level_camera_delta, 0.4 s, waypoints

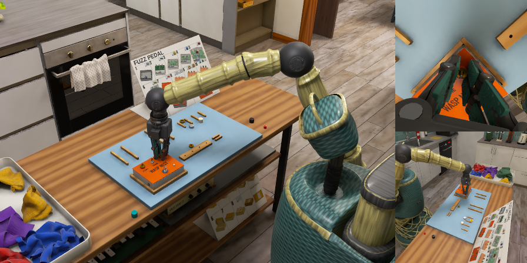R -138 998 1315, 0 100 0, 96 0 -28, 15. Base. Camera 1080, 0 57 83, 100 0 0

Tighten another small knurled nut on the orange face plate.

R500499499500473500515 B500500500
